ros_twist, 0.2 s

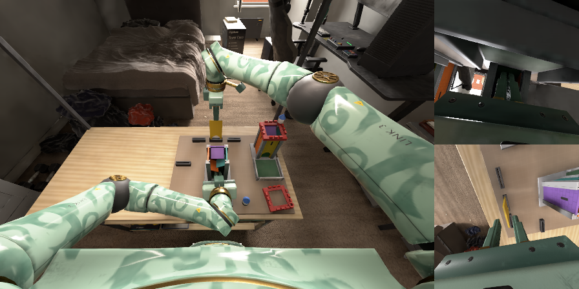R 586 3 189, 0 0 -100, -100 1 0, 26. L 385 -4 48, 83 4 -55, -5 100 -1, 4. Base. Head 0 53. Camera 133 0 586, 60 0 -80, 0 -100 0

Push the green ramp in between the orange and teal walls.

right_twist: {linear: {x: 0.000, y: 0.000, z: 0.000}, angular: {x: 0.00, y: 0.00, z: 0.00}}
right_gripper: {position: 0.026}
left_twist: {linear: {x: -0.010, y: -0.018, z: -0.003}, angular: {x: 0.00, y: 0.00, z: 0.00}}
left_gripper: {position: 0.007}
cmd_vel: {linear: {x: 0.000, y: 0.000}, angular: {z: 0.00}}
head: {pan: 0.00, tilt: 0.00}
